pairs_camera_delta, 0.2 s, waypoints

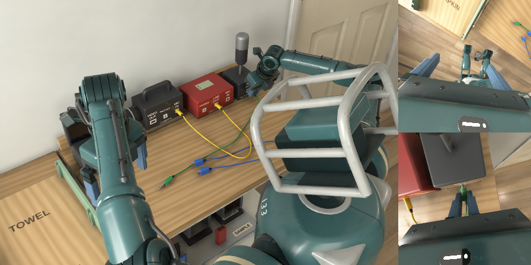R 195 -146 1593, -21 46 86, 83 -38 40, 13. L -151 93 845, 1 75 66, 60 -54 59, 110. Base. Camera 988, -1 -75 -66

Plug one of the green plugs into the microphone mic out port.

R: position x=-6 y=-5 z=+6 rotation rx=+0.8 ry=-0.4 rz=+0.3 grip=-13 | L: position x=-1 y=+0 z=+1 rotation rx=+0.0 ry=+0.0 rz=+0.0 | base forward=+0 left=+0 turn_left=+0.0
